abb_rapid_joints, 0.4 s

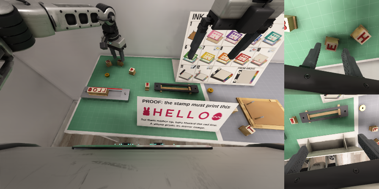R joints 90 51 -61 119 -74 115 -108, 349 -202 245, 0 0 -100, 0 -100 0, 110. L joints 93 20 -108 60 -80 73 10, 580 138 53, 6 -3 -100, 48 88 0, 46. Torso joints 421. Base. Head 0 59. Camera 108 0 418, 52 0 -86, 0 -100 0
T_ROB_R: MoveAbsJ [90.3,50.8,-60.8,119.3,-74.4,115.2,-107.9], vmax, fine, tool0;
T_ROB_R: g_MoveTo 110.0;
T_ROB_L: MoveAbsJ [92.8,19.6,-107.7,60.0,-80.0,73.5,10.0], vmax, fine, tool0;
T_ROB_L: g_MoveTo 46.4;
Set_torso [420.9];
Set_base [0.0,0.0,0.0];
Set_head [0.1,58.9];

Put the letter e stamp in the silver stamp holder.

T_ROB_R: MoveAbsJ [89.9,51.0,-61.0,119.7,-74.8,114.8,-108.0], vmax, fine, tool0;
T_ROB_L: MoveAbsJ [92.7,22.0,-108.5,64.3,-81.4,69.1,12.6], vmax, fine, tool0;
T_ROB_L: g_MoveTo 43.4;
Set_torso [424.6];
Set_base [-0.2,0.0,0.0];
